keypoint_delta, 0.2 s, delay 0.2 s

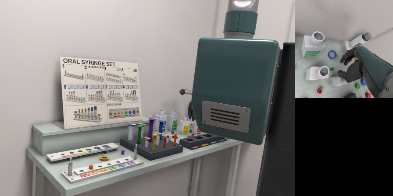R 306 315 1476, 7 100 0, -6 0 100, 22, tips 15 28 124, 24 65 125, 6 66 125, -10 40 66, -21 39 59. Base. Camera 411, 1 15 99, 100 -10 0

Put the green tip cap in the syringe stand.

R502531508501500506503499497t500500500m500500500r500500500l500501499
